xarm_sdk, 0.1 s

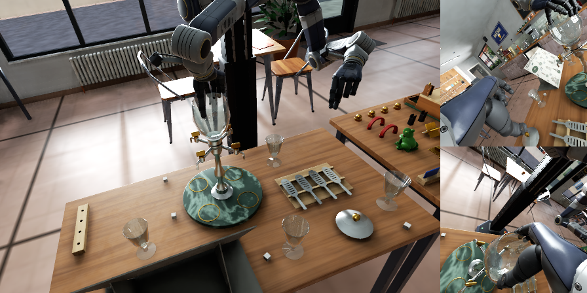R 422 -285 396, -1 0 -100, -90 44 1, 96, tips 15 -11 123, 21 107 124, 4 102 125, -13 100 122, -27 98 106. L 501 97 331, 32 -38 -86, -56 66 -50, 48, tips 15 -4 124, 15 -89 125, 6 -43 74, -10 -40 66, -21 -39 59. Base. Camera 1110 -420 765, -78 18 -61, 30 95 -10
right.set_servo_cartesian([422.2, -285.0, 395.7, 179.6, -0.3, -116.1])
right.set_gripper_position(850)
right.move_thumb(15.0, -11.0, 123.1)
right.move_index(20.7, 107.4, 123.5)
right.move_middle(3.9, 102.5, 125.3)
right.move_ring(-12.7, 100.2, 121.9)
right.move_little(-27.2, 97.7, 105.7)
left.set_servo_cartesian([500.8, 97.1, 331.3, -149.9, 0.0, -140.0])
left.set_gripper_position(422)
left.move_thumb(15.0, -3.8, 124.2)
left.move_index(15.2, -89.3, 125.4)
left.move_middle(5.7, -43.5, 73.9)
left.move_ring(-9.7, -39.9, 65.8)
left.move_little(-21.2, -38.8, 59.5)
base.move(0.0, 0.0, 0.0)

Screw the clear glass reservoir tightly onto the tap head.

right.set_servo_cartesian([423.0, -285.3, 394.2, 179.9, -0.3, -116.1])
right.move_thumb(15.0, -12.0, 123.1)
right.move_index(20.7, 108.4, 123.5)
right.move_middle(3.9, 103.5, 125.3)
right.move_ring(-12.7, 101.2, 121.9)
right.move_little(-27.4, 99.2, 105.0)
left.set_servo_cartesian([501.1, 96.9, 331.1, -149.9, 0.0, -140.0])
left.set_gripper_position(420)
left.move_thumb(14.8, -3.6, 124.0)
left.move_middle(5.7, -43.5, 74.0)
left.move_ring(-9.7, -39.9, 65.9)
left.move_little(-21.1, -38.8, 59.5)
